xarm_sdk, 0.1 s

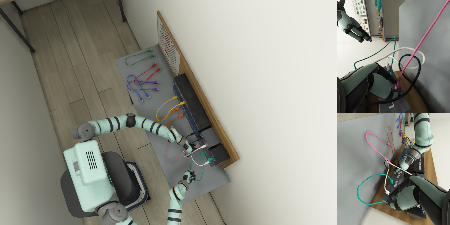R 531 -231 1026, 65 -28 -71, 39 92 0, 0, tips 13 32 104, 13 47 106, 6 36 62. L 630 -64 969, 73 -6 -68, 3 100 -5, 4, tips 12 -26 105, 14 -49 107, 6 -37 55. Base. Camera 292 -306 2576, 17 31 -94, 90 -43 2
right.set_servo_cartesian([531.2, -231.1, 1026.1, -179.9, 45.1, 156.9])
right.set_gripper_position(0)
right.move_thumb(12.5, 31.7, 104.3)
right.move_index(13.4, 47.4, 105.6)
right.move_middle(5.6, 36.3, 61.9)
left.set_servo_cartesian([629.9, -64.3, 968.9, -175.4, 46.6, -178.2])
left.set_gripper_position(47)
left.move_thumb(12.5, -25.8, 105.1)
left.move_index(13.6, -49.0, 106.5)
left.move_middle(5.8, -36.9, 54.7)
base.move(0.0, 0.0, 0.0)

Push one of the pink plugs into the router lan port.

right.set_servo_cartesian([531.2, -231.2, 1026.0, -179.8, 45.1, 157.1])
right.move_thumb(12.5, 31.6, 104.4)
right.move_index(13.7, 46.9, 104.9)
right.move_middle(5.6, 36.3, 62.0)
left.set_servo_cartesian([636.6, -64.0, 968.0, -174.7, 45.8, -177.3])
left.set_gripper_position(0)
left.move_thumb(13.5, -33.9, 103.0)
left.move_index(14.6, -41.5, 104.2)
left.move_middle(5.8, -36.7, 56.3)
